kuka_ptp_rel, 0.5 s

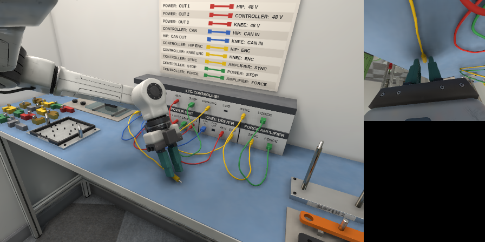R joints -80 68 119 105 -92 -65 86, 624 17 30, -17 -47 -86, 94 -34 0, 23. Torso joints 529. Base. Camera 218 -197 407, 81 39 -44, 46 -89 4

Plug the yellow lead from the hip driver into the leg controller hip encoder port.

PTP_REL {A1 0.30, A2 -0.75, A3 0.35, A4 -1.37, A5 0.08, A6 0.01, A7 1.33}
GRIP(0.0)
